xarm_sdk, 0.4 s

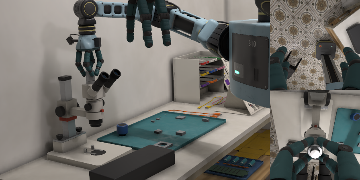R 506 -407 317, 0 1 -100, -75 -67 -1, 4, tips 19 -9 130, 19 11 130, -19 12 130, -19 -11 130. L 494 237 484, 0 0 -100, 0 -100 0, 112, tips 19 66 131, 19 -66 131, -19 -66 131, -19 66 131. Base. Camera 773 1108 567, -27 -94 -20, -96 28 -5
right.set_servo_cartesian([505.6, -407.2, 317.2, -179.5, 0.1, -48.2])
right.set_gripper_position(29)
right.move_thumb(19.2, -9.1, 130.0)
right.move_index(18.6, 10.9, 130.1)
right.move_middle(-18.6, 12.1, 130.2)
right.move_ring(-18.6, -11.0, 129.8)
left.set_servo_cartesian([494.5, 237.0, 484.5, -180.0, 0.1, 0.0])
left.set_gripper_position(850)
left.move_thumb(18.6, 66.1, 131.0)
left.move_index(18.6, -66.1, 131.0)
left.move_middle(-18.6, -66.1, 131.0)
left.move_ring(-18.6, 66.1, 131.0)
base.move(0.0, 0.0, 0.0)

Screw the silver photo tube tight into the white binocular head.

right.set_servo_cartesian([505.8, -406.5, 316.2, -179.6, 0.2, -47.9])
right.set_gripper_position(271)
right.move_thumb(18.1, -25.2, 130.7)
right.move_index(18.6, 27.2, 131.1)
right.move_middle(-18.6, 26.1, 131.4)
right.move_ring(-18.6, -25.8, 130.9)
left.set_servo_cartesian([494.6, 237.1, 484.4, -179.9, 0.1, 0.0])
